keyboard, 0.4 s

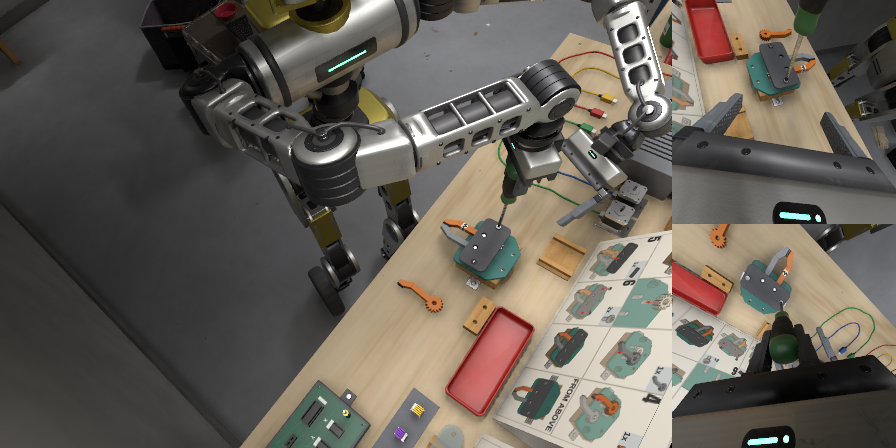R 207 655 433, 2 100 4, -17 -3 98, 30. L 289 764 463, -71 65 -27, -35 0 94, 110. Base. Camera 881, -13 86 49, 99 15 0

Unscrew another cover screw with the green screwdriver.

R> a1 w1 q47 x30
